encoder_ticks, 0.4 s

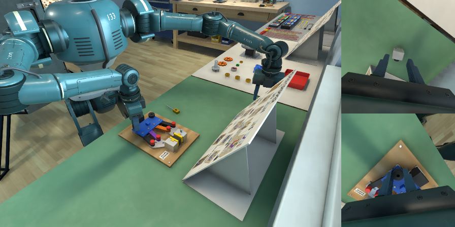R joints 87 19 -102 113 -98 79 -160, 343 -15 870, 0 0 -100, -96 27 0, 26. L joints 86 51 -98 49 -84 80 119, 553 494 883, 0 0 -100, 85 52 0, 44. Torso joints 383. Base. Camera 873 -245 1352, -63 48 -61, 62 79 -2
3036,2260,885,3329,935,2945,233,26,3028,2631,930,2600,1087,2959,3397,44,383,0,0,2048

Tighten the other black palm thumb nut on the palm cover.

3015,2265,909,3331,921,2970,819,12,3029,2631,930,2601,1087,2960,3397,44,383,0,0,2048
